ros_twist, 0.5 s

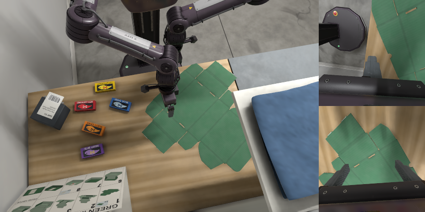R 551 -45 115, 14 0 -99, -99 -1 -14, 110. L 353 34 101, -2 -1 -100, 100 1 -2, 0. Base. Camera 873 -167 1054, -32 9 -94, 25 97 1

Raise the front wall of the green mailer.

right_twist: {linear: {x: 0.001, y: -0.003, z: -0.001}, angular: {x: 0.00, y: 0.00, z: 0.00}}
right_gripper: {position: 0.110}
left_twist: {linear: {x: 0.001, y: -0.003, z: 0.000}, angular: {x: 0.00, y: 0.00, z: 0.00}}
left_gripper: {position: 0.000}
cmd_vel: {linear: {x: 0.049, y: -0.155}, angular: {z: 0.414}}
